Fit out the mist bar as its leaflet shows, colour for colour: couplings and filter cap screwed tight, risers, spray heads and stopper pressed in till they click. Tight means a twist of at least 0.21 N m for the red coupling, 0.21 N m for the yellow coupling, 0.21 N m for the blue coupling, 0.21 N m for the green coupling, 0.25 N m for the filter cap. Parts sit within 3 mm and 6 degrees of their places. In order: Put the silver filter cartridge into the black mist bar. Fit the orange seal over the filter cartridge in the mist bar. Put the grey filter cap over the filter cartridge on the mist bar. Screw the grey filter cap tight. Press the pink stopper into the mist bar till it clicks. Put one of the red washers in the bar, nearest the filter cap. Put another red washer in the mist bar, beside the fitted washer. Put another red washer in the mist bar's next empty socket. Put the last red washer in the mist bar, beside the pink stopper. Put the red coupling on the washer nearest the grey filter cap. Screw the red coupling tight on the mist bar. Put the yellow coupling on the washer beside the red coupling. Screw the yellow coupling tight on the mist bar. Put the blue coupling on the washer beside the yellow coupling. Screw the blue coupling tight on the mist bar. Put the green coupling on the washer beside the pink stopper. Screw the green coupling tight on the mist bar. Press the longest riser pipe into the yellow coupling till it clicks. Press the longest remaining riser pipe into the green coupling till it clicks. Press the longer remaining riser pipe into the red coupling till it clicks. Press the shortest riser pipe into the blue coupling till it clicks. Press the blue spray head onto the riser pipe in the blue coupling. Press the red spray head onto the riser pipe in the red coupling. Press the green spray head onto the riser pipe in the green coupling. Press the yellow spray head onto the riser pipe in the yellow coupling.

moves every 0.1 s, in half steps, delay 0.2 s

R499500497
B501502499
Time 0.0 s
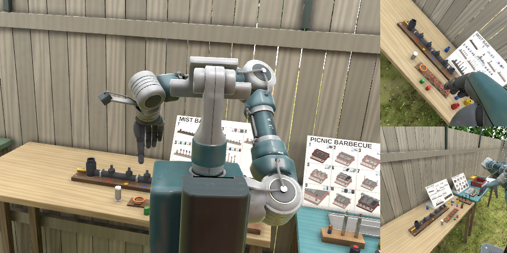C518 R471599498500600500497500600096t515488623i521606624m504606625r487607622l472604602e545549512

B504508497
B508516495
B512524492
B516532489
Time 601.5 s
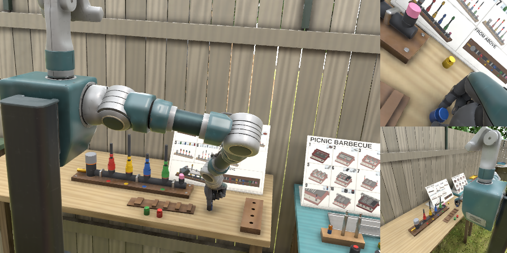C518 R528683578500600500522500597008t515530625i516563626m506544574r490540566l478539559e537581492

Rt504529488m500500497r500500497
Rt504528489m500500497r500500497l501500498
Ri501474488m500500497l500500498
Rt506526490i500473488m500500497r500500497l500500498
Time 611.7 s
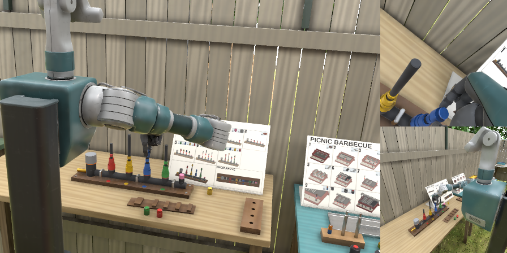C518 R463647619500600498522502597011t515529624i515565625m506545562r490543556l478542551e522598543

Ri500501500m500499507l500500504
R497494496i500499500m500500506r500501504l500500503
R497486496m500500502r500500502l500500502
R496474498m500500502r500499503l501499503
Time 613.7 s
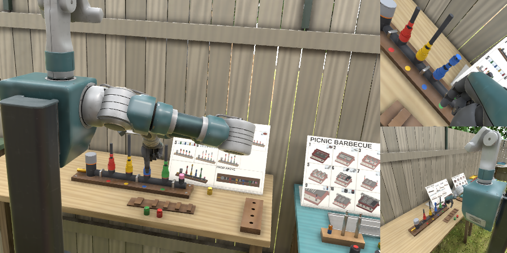C518 R468649580500600500492500600019t515523624i515571625m506543574r490540566l479539560e536588508

R534544441500468500500
R529546452500472500500
R522548462499478502500
R513550473499486502500
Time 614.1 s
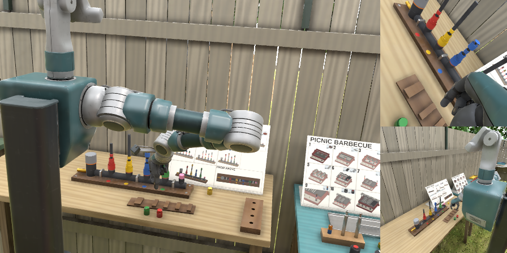C518 R476658568500600501468500595019t515523624i515571625m506543574r490540566l479539560e537578491

R509552482500492500500
R504550488
R501546494
R499542497
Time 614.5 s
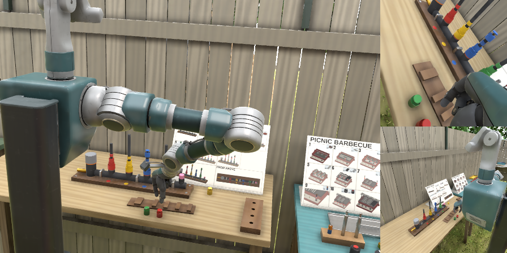C518 R480669562500600500457500590019t515523624i515571625m506543574r490540566l479539560e537577488

R498538499
R498532499
R498526499
R498518499
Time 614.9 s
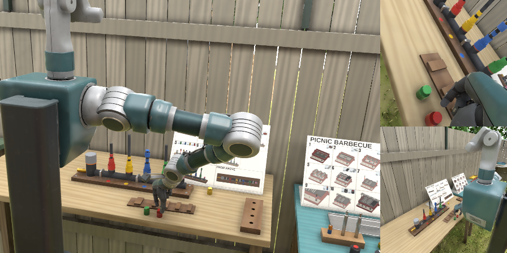C518 R480678561500600500457500590019t515523624i515571625m506543574r490540566l479539560e537581491

R499512497
R499506497
hold
hold
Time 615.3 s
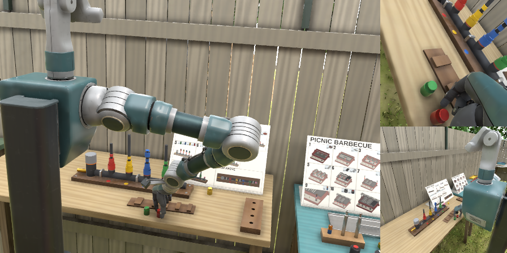C518 R480682561500600500457500590019t515523624i515571625m506543574r490540566l479539560e537584492

hold
Rt500504500i500496500
hold
Rt500504500i500496500
Rt500503500i500496500
Rt500503500i500496500
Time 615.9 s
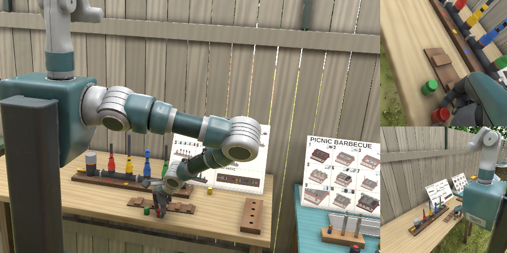C518 R480683561500600500457500590014t515526624i515568625m506543574r490540566l479539560e537584492

Rt500503500i500496500
Rt500503500i500495500
Rt499504500i500495500
Rt500503499i500496499
Rt501514496i502486495m500500498r500501498l500500498
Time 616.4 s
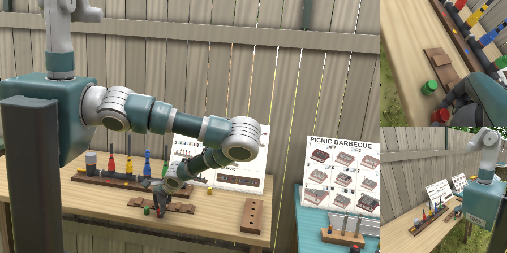C518 R480683561500600500457500590009t515529624i515564626m506543574r490540566l479539560e537584492

Rt502524491i504477490m500500497r500500497
Rt503527490i505475489l501500497
Rt503528489i505475489m500500497r500500497
R497496501m500500497r500500497l501500497
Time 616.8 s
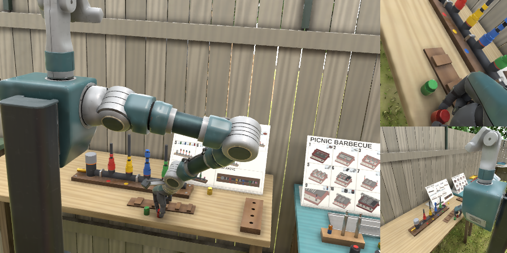C518 R480683561500600500457500590006t515530624i515561625m506543572r490540564l479539558e537584492

R497492501m500500497r500500497
R497482501m500500497r500500497l500500498
R496472500m500500497r500500497l500500498
R496462500
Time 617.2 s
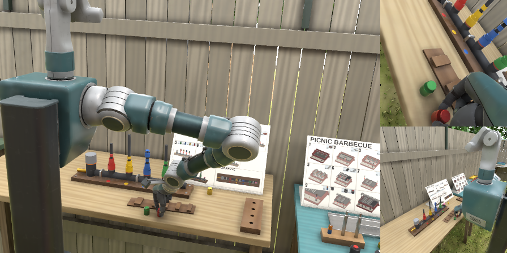C518 R480682561500600500457500590006t515531624i515561625m506543569r490540561l479539555e537584492

R496454500m500500497r500501497l500501498
R495444502
R490436506
R482434513500504500500m500501498r499501499l500501499
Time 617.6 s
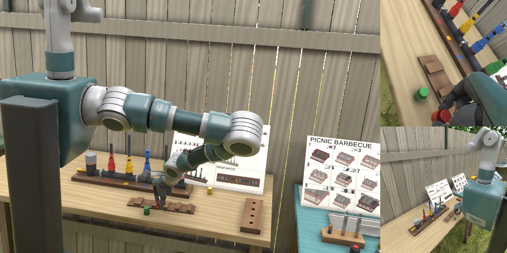C518 R480673561500600500457500590006t515531624i515561625m507544565r491540558l479540553e537580490

R470438520500508500500
R454446528500512500500
R443454538500516500500t503523491i504478491m500501499r500502499l500501499e503528551
R435462544500520500500t502515495i502486495e500544572
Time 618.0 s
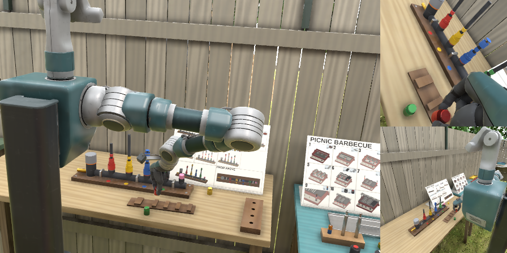C518 R476660565500600501461499592006t515531624i515561625m507545563r490541557l479541551e537576488

R431466548500522500500t502512497i502490497e494554587
R429470547498522499500e487560597
R428466549500522500500e478558605
R427466546500522500500e469556610
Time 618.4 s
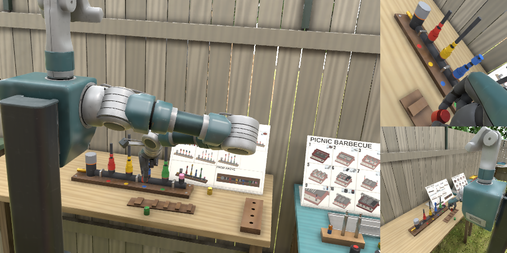C518 R463653574500600500474500597008t516530624i516561625m507545562r490543556l478542551e537585502

R427468546501522498500e457552613
R429468547501522498500e447544614
R429468547501520498500
R430468545500520500500
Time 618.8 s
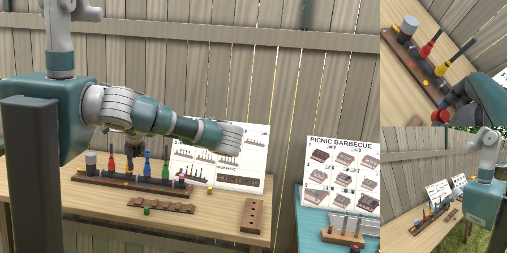C518 R449646584500600500490500599008t516531624i516562625m507545562r490543556l478542551e530597526

R430468545500522500500
R430468545501522498500
R430468545501520498500e417504590
R435468550500520500500e420496578
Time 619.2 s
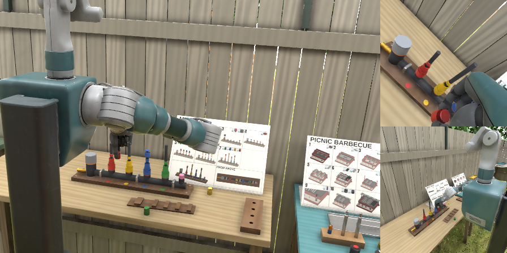C518 R435639594500600500505500600008t516531624i516562625m507545562r490543556l478542551e516604548

R443472554500522500500e426494563
R460478558500518500500e442492545
R477486560e466488528
R494492560e487486516
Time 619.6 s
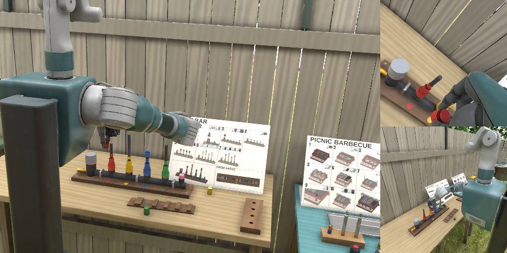C518 R422633605500600500520501598008t516531624i516562625m507545562r490543556l478542551e499604565

R506498559t501514496i501488496
R510500556t502515495i502486495
R507500553t501512497i501489497
R505504543t502514496i502488496
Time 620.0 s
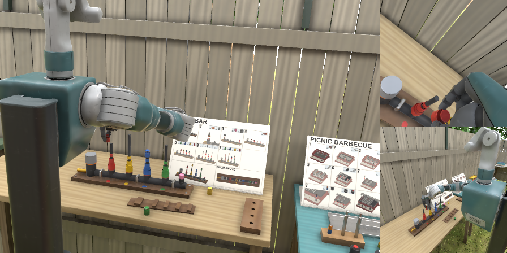C518 R422632618500600499522501597008t516531624i515562625m507545562r490543556l478542551e494602569

R504508531t501512497i501489497
R504512520
R502518510
R501518503i502488496
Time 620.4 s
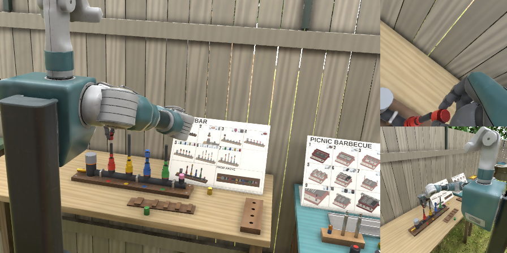C518 R423633627500600500522500598007t516531624i515562625m507545562r490543556l478542551e493601570

R499514502
R497508501
hold
hold
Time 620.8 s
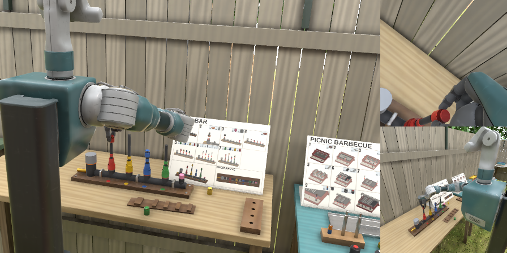C518 R424637628500600500522500598007t516531624i515562625m507545562r490543556l478542551e493602569

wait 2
R496500498498500499500
R496500500494500499500
R497502501492500498500
R497502501492500498500
R497504501494500499500
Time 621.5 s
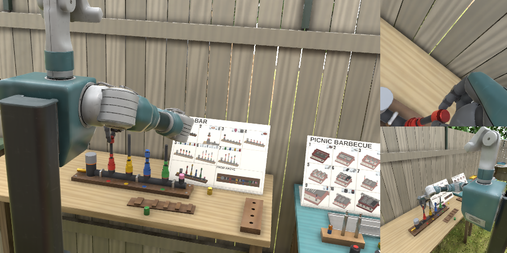C518 R424637628500600498522502597007t516531624i515562625m507545562r490543556l478542551e493602570

R497506501496500500500
R496508498
R496506498
R496506498
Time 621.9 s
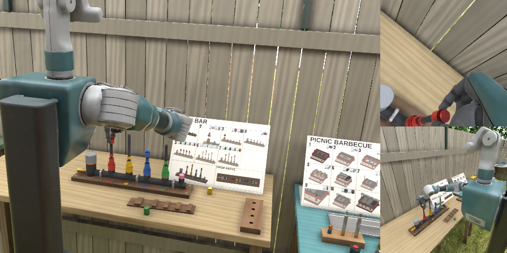C518 R424638628501600493522507597007t516531624i515562625m507545562r490543556l478542551e492602571

hold
R498504499
Rt500515495i502487496
Rt501518494i503484495
